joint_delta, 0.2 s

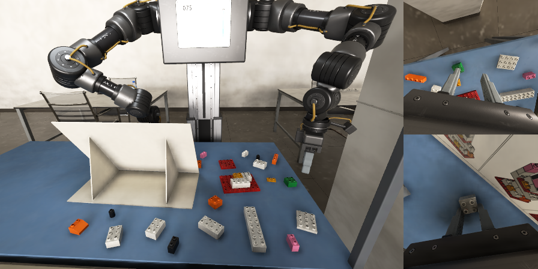R joints 61 32 -125 116 -52 -43 -57, 268 -231 19, 0 0 -100, 69 -72 0, 30. L joints 76 39 -107 93 -64 -12 22, 490 306 113, -1 0 -100, 87 -50 0, 46. Torso joints 905. Base. Camera 996 -26 436, -92 1 -38, 2 100 -2

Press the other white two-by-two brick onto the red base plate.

R500500500500500500500470 B500500500
